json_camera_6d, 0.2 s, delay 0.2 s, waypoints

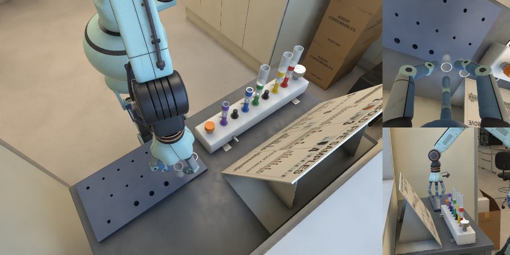R -34 91 566, 5 55 83, 91 -37 19, 35, tips 0 -25 146, 22 13 146, -22 13 146. Base. Camera 592, -5 -55 -83
{"arm": {"position": [-0.034, 0.091, 0.566], "rotation": [-0.413, -0.746, 0.523, 0.909, -0.372, 0.188], "gripper": 0.035, "thumb": [0.000, -0.025, 0.146], "index": [0.022, 0.013, 0.146], "middle": [-0.022, 0.013, 0.146]}, "base": [0.000, 0.000, 0.000]}

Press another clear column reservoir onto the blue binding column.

{"arm": {"position": [-0.033, 0.105, 0.586], "rotation": [-0.412, -0.741, 0.530, 0.909, -0.377, 0.179], "gripper": 0.035, "thumb": [0.000, -0.026, 0.146], "index": [0.022, 0.013, 0.146], "middle": [-0.022, 0.013, 0.146]}, "base": [0.000, 0.000, 0.001]}
